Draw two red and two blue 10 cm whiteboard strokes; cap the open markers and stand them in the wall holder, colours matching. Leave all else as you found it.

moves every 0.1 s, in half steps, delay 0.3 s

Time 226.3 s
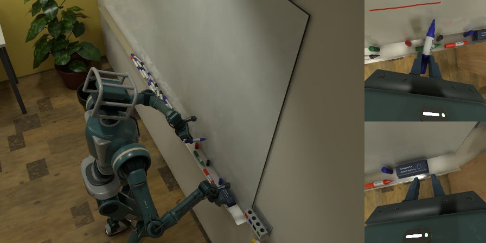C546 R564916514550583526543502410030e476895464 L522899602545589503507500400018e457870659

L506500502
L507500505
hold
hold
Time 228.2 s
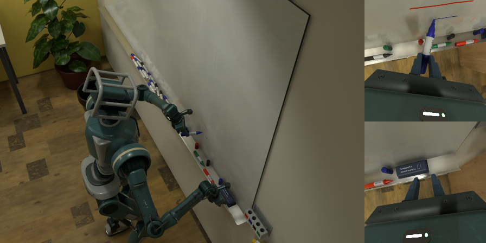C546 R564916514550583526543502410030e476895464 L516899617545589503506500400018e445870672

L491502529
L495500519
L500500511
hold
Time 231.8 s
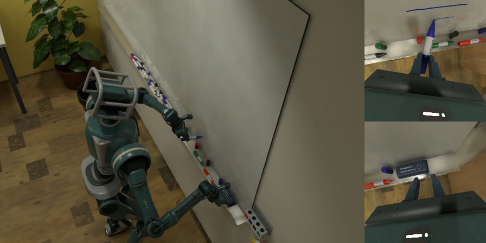C546 R564916514550583526543502410030e476895464 L517907616545589503507499400018e444874671

L488500536
L491500529
L495500519
hold
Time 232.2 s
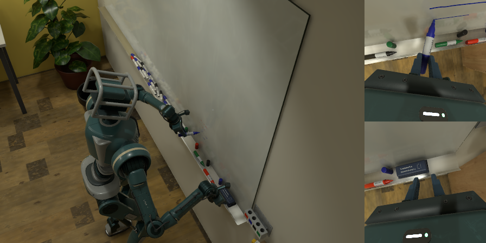C546 R564916514550583526543502410030e476895464 L513907624545589502507499400018e437873676

L502500505
hold
hold
R494502528 L494498500
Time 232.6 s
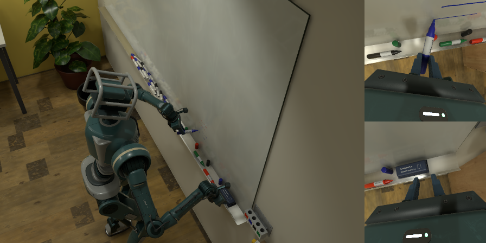C546 R564916514550583526543502410030e476895464 L512907627545589503507499400018e435873677

R487504561 L487500495501500498500
R479508599 L487504482502514494500
R475510621502500501500 L495506474505530491500
R476508619 L501508468507542488500
R480508602501498498500 L508510467506548485500
R485504573501498498500 L509512465506552485500
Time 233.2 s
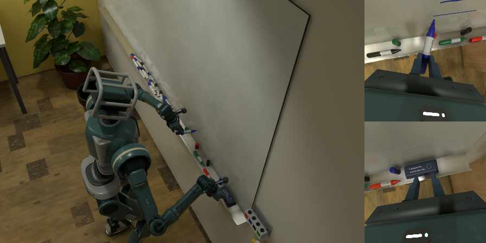C546 R561917529550583526543502410030e481900473 L510908625548588501501501400018e433873678

R490502548 L509510465506552483500
R496500522 L510510463506550483500
L510510463506550483500
L509510465506550483500
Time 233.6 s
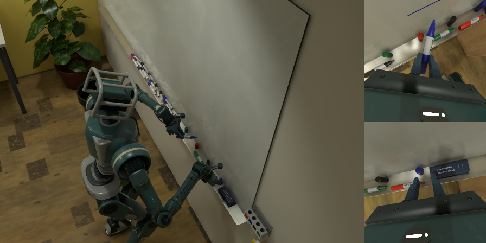C546 R557918549550582526544502410030e484904484 L512910618554583487467507406018e431873679

L506508468506550483500
L504508474507542488500e505486504
L504506478505532491500e507488503
L502504484503520493500e506494500
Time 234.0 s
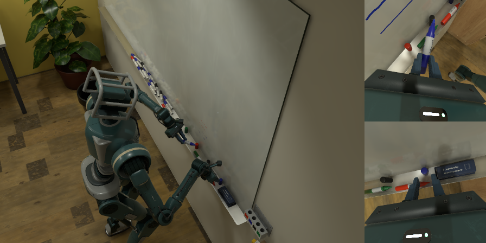C546 R557918550550582527544502410030e485904485 L514912609557577470437518425018e430873679

L501502492501512496500
hold
hold
hold
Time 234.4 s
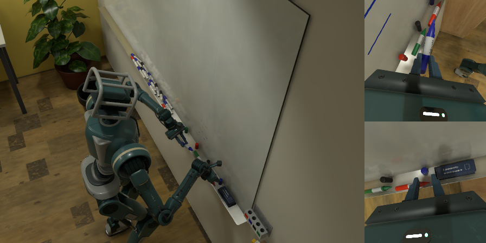C546 R557918550550582527544502410030e484904485 L514913605555574462424525440018e431871680

R507514503
R516528508
R525542512
R529548513
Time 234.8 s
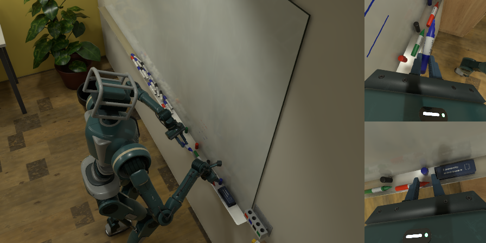C546 R557919550550582526544502410030e484904485 L514913605554575461423525441018e431871680

R525544512
R518534509
R510520506
R505510504
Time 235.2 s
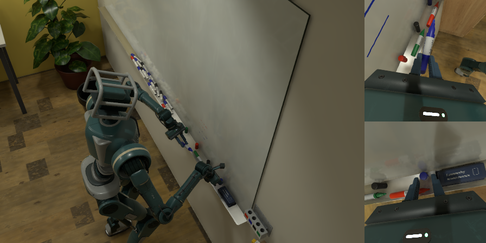C546 R563928553550583527544502410030e485905488 L515913605554575461423525441018e431871680

hold
hold
R501500498500500500469
hold
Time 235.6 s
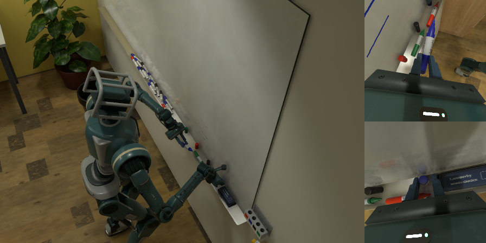C546 R564931554550582527544502410030e485906489 L515913605554575461423525441018e431871680

hold
R500500500
hold
hold
R496486499
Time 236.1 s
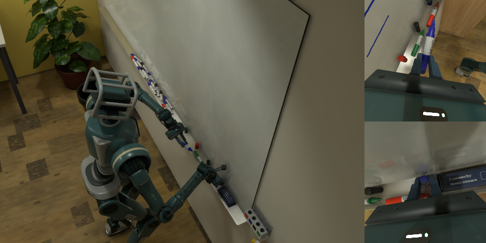C546 R564931554550582527544502410023e485905489 L515913605554575461423525441018e431871680

R490472498501502503500
R480458501505506508500
R470454506511510515500
R459460518518518526500
R453468529525524535500
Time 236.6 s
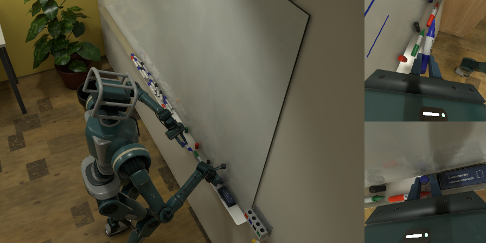C546 R562926554548583527542505409023e486905489 L515913605554575461423525441018e431871680

R450472535530528539500
R448474536531530542500
R447474538531530542500
R449474538531528542500
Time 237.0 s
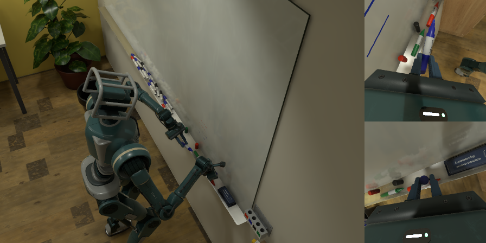C546 R553919559534587535523528407023e486907496 L515913605554575461423525441018e431871680

R451472539531528542500e486512542
R451470539531530542500e494504515
R451468539531530542500e497500490
R452470537531528542500e496498477
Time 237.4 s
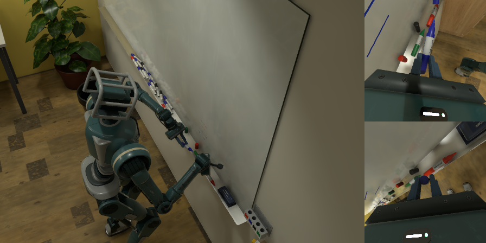C546 R542913566517585550491552415023e483910506 L515913605554575461423525441018e431871680

R457472535530526539500e490502486
R463474531528524534500e479510505
R472480523520518525500 L500500500502500501500
R481488516513512516500
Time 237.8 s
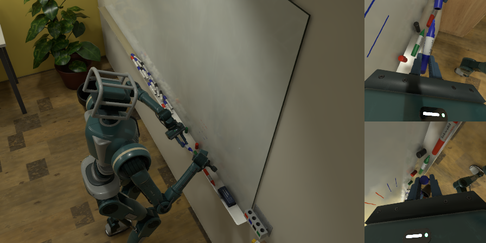C546 R532907574505575565458561433023e482910504 L515913605554575461423525441018e431871680

R491494507
R497498501501500503500
R500500500
hold
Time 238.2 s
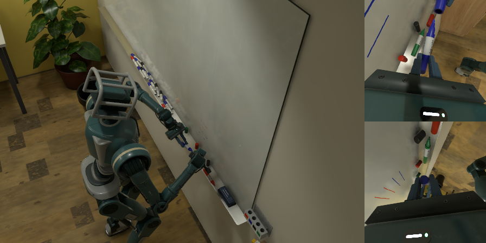C546 R528904578502568573444561444023e478912507 L515913605554575462423525441018e432871680

hold
R500500506
R499502515502498501500
R495504524503498503500
R491506529503498503500
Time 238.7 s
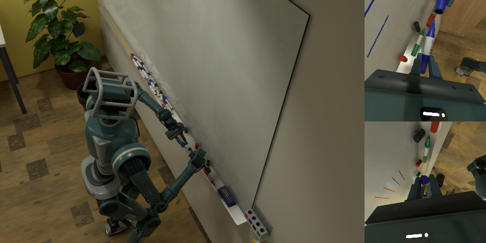C546 R528904578501569573444561444023e478912507 L515913605554575462423525441018e432871680

R487510529
R485512528
R484510524
R488508519
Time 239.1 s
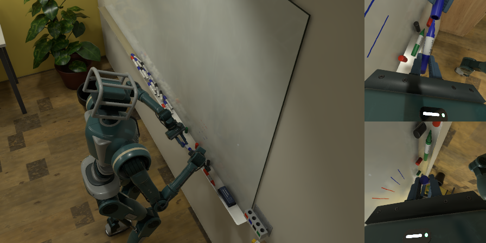C546 R527905583499567574444561444023e478913510 L515913605554575462423525441018e432871680

R489506517
R490506515
R491506514
L501498496500502500500
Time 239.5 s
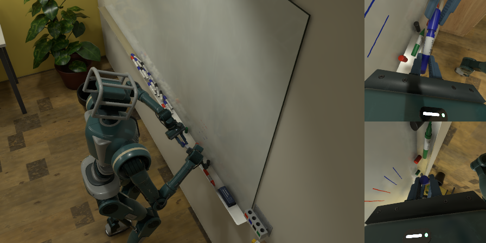C546 R524907588499567574444561444023e476913512 L515913605554575462423525441018e432871680

R497498503
R502496494 L503498493
R505494491
R505494491
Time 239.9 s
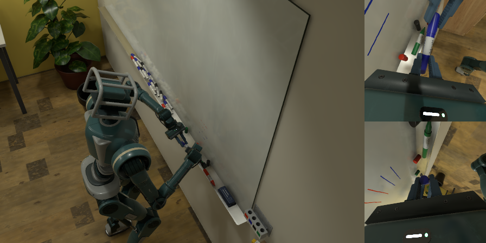C546 R523908589500568573444561444023e475913512 L514913606553576462423525442018e431870680

R505496493
hold
hold
L500500500
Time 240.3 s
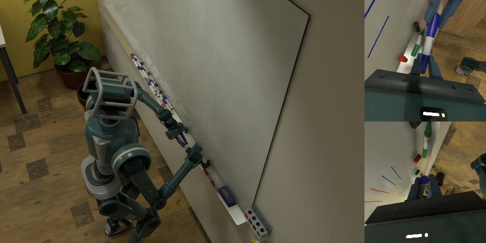C546 R523907588499568574444561444023e476913512 L515913605553575461423525442018e432870680

hold
hold
hold
L500500500
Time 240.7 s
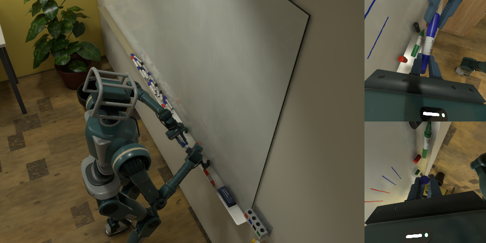C546 R524907587499567574444561444023e476913511 L515912604553575462423525442018e433870679

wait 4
L499500502500500500515
L499500502500500500509
hold
hold
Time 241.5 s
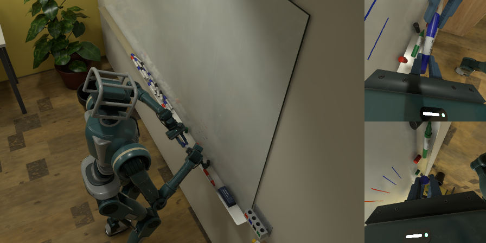C546 R524907587499567574444561444023e476913511 L515912604553575462423525442018e433870679

R501500498 L498500499
R501498496 L494500504
R508494484 L493498508
R521488463499498497500 L491492507
R534480434495496492500 L491486507
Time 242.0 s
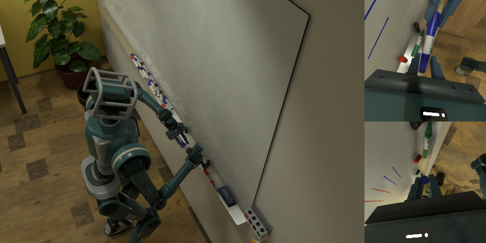C546 R524907587499567574444561444023e476913511 L515912605553575462423525442027e432870680

R545472406487492482500e547472422 L491484507
R552464387483486472500e560450382 L496488500502500501500
R555460378479482464500e553438377 L504494489504500501500
R557456374476482461500e539430380 L521502467507502505503
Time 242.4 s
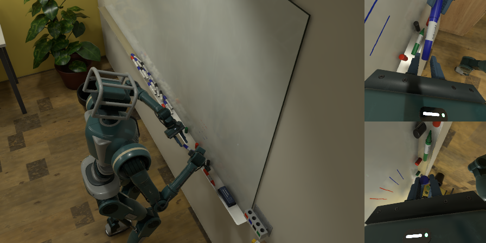C546 R529903577501569572448562441023e482910502 L513910606554575462423525442027e430869681

R557454374475482460500e526426388 L540512447512504507500
R559452375477482459500 L555516429516506508496
R559450375477482459500 L561520418519506507500
R556452376475482460500 L564520417519504507500
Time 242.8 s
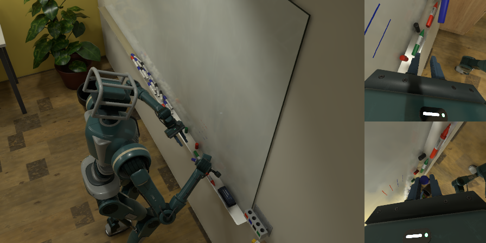C546 R541895551512578561472562426023e491896477 L515910602551578464422526443030e439869676

R557452372475482458500 L564520417519504507500
R557454372475482458500 L562520421518506509500
R557452372475482458500 L562520423518506509500
R557450372475482460500 L555516433517504506500
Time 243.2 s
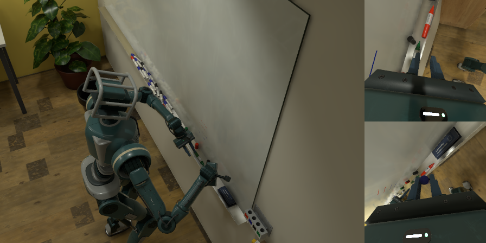C546 R553884525529582550500552414023e489884462 L528914585546585473418528450025e459869657

R559450373475482460500 L542514445513504505500
R559452379475484458500 L529508464509502504500
R558456387476484461500 L518504481
R560462405481486467500 L507502492
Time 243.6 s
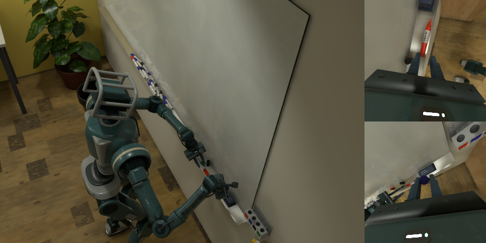C546 R564874498546579541525532409023e485878455 L540918570539590482414529457025e471866636

R561472431485490473500 L503502497
R563486464488494480500
R562498494494496489500 L500500500
R552506509
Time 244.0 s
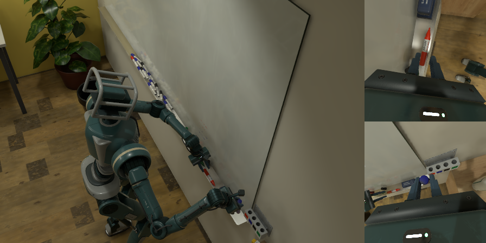C546 R577864476561570536542510410023e486874452 L543919566538591485414529458025e472865631

R536508512
R520506510
hold
hold
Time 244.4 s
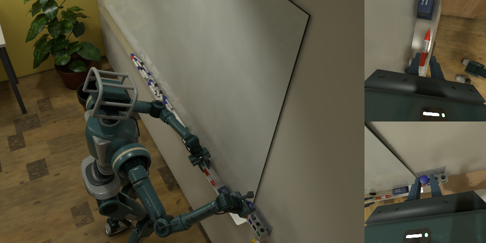C546 R588864474565567534544503410023e490869452 L544919566538591485414529458025e472865631

hold
hold
hold
R501502503
hold
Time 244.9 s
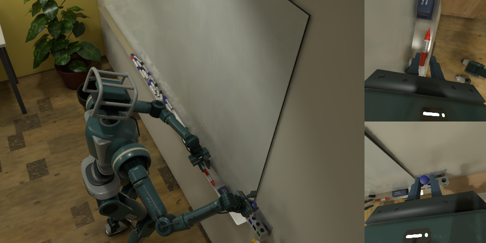C546 R590864475565567535544503410023e491868452 L544919566538591485414529458025e472865631

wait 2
R498506499498500499500 L506514502
R497512501 L509530505
R497518501499500497500 L514546509
R497520501 L519554512
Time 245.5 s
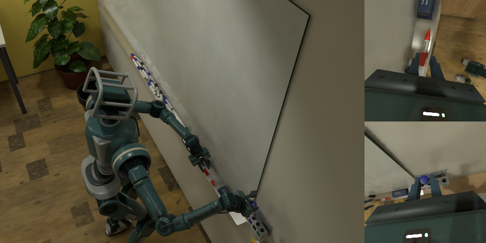C546 R590865475565567534544503410023e491869453 L544919566538591485414529458025e472866631

R496518499 L519548512
R494512498 L518534509
R496506499499500502500 L516520508
R500504500498500506500 L516512508
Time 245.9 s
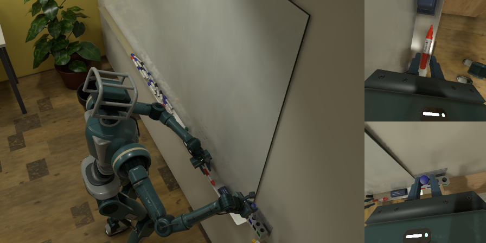C546 R589868475566567534544502410023e489872453 L547929568538591485414529458025e471870628

R509506504496500509500 L519518512
R513508505493500512500 L521522512
R514508508492500514500 L523524513
R517508506494500515500 L523524513502498494472
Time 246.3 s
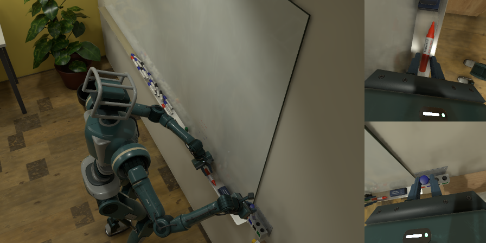C546 R589869475565568533544501410023e490871453 L549931568537592484413527458027e471870626

R517508506494500515500
R517508506495500513500
R519512507494500515500
R518510505494500515500
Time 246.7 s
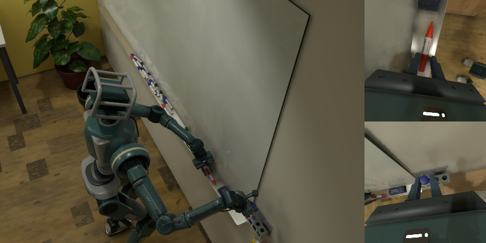C546 R591870476559575530544501410023e494864453 L548932568534592483412525459023e472870625

R514516503496500511500
R511526504497500507500
R507530503
R504528500
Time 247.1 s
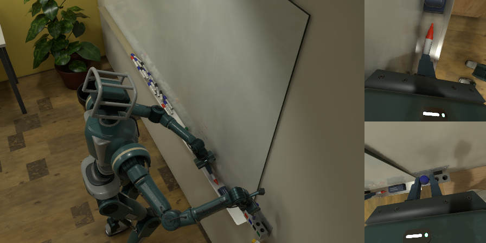C546 R594871478552581527544502410023e499860456 L552931569539591484414529458000e472870625

R503524499
R504518501
R504512501
hold
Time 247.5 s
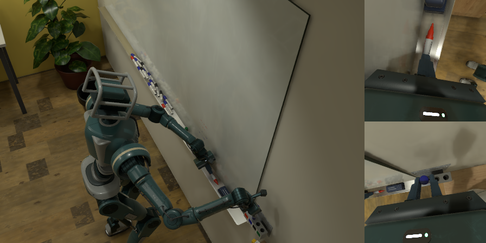C546 R595877478550583526544502410023e499862456 L552931569540590484414530458000e472870625

hold
hold
hold
hold
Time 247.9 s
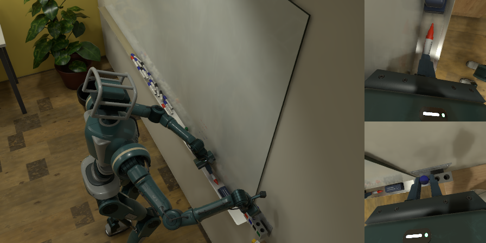C546 R595878478550583526544502410023e499862456 L552931569540590484414530458000e472870625

R506504500
R507504498
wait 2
R504504500498500499500 L502502501500500500500
hold
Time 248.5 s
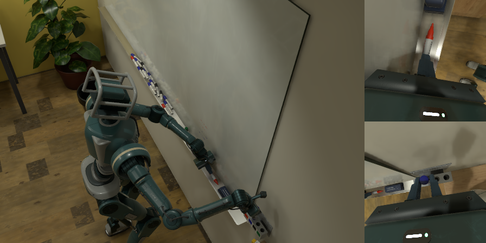C546 R595878478550583526544502410023e499862456 L552931569540590484414530458000e472870625

hold
hold
hold
R502504501 L500500500
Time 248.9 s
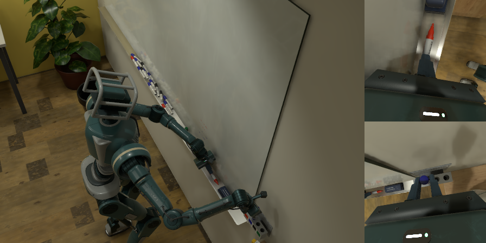C546 R595878478550583526544502410023e499862456 L552931570540590484414531458000e472870626

hold
hold
hold
L502502501500500500524
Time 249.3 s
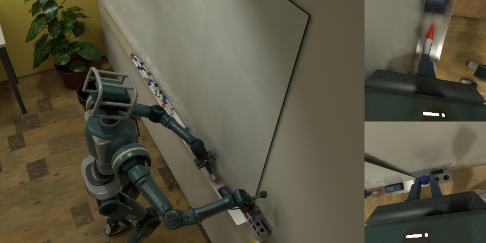C546 R595878478550583526544502410023e499862456 L552931570540590484414530458000e472870626

hold
L501502498
hold
hold
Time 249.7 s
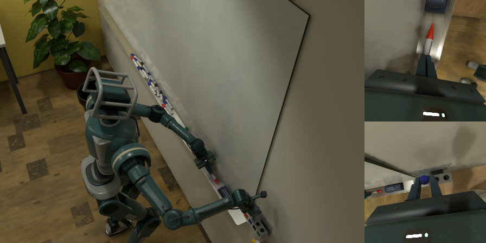C546 R595878478550583526544502410023e499862456 L552931570540590484414530458011e472869626

L500500500
L500502500
L499510502501500503500
L495520502
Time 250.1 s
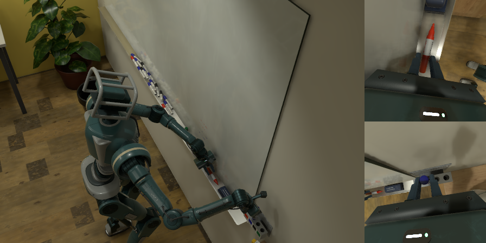C546 R595878478550583526544502410023e499862456 L552931569540590484414530458024e472870625

L491508501501500503500
L487486499501498503504
L475464493
L465450486501500503500
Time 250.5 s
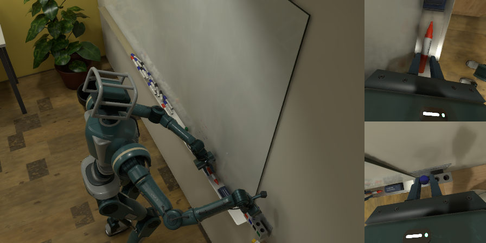C546 R595878478550583526544502410023e499862456 L551933570539591484414530459024e472870625

L466458489500500504497
L478472491
L489486496
hold
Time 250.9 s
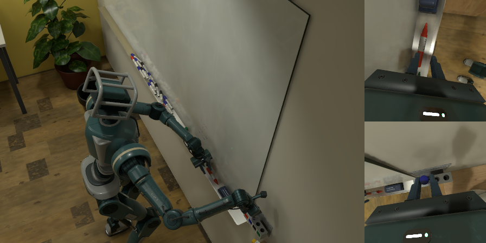C546 R595878478550583526544502410023e499862456 L545924568537592485414528458026e472867630

hold
hold
hold
hold
hold
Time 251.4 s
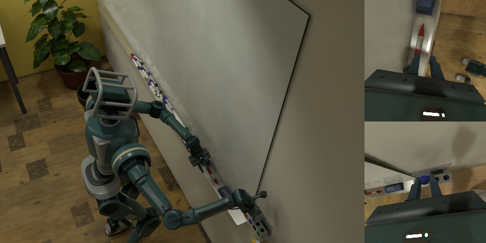C546 R595878478550583526544502410023e499862456 L543922567537592485414528458025e472866631

L515510506501500496500
L529520509502500494500
L536536512500500494500
L534546513500500494500
L524544511
L513532505
L506522502499500504500
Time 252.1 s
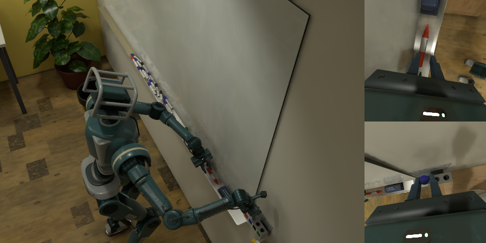C546 R595878478550583526544502410023e499862456 L549928569540591486415531458025e472869627

L501514498498500506500
L500508496498500506500
hold
hold
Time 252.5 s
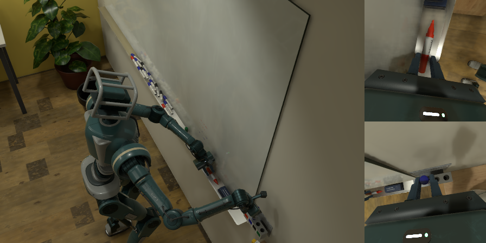C546 R595878478550583526544502410023e499862456 L552934570539591485414530458025e472870624

hold
L499504497498500499475
hold
L500504500500498500500
